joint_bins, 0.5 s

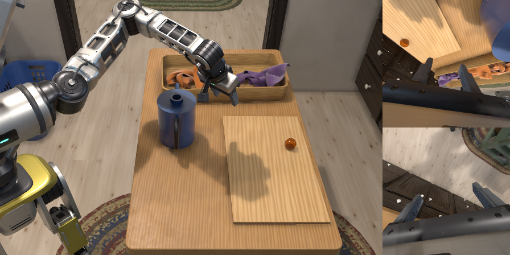R joints -16 124 30 104 124 -92 28, 377 -343 276, 0 0 -100, 0 100 0, 110. L joints 58 119 -57 111 -101 89 -87, 224 622 189, -4 44 -90, -99 -11 -1, 58. Torso joints 429. Base. Camera 853 -101 926, -54 50 -67, 67 74 2

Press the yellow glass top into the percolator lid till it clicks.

128 128 128 128 128 128 128 255 113 79 126 53 108 78 44 146 128 128 128 128
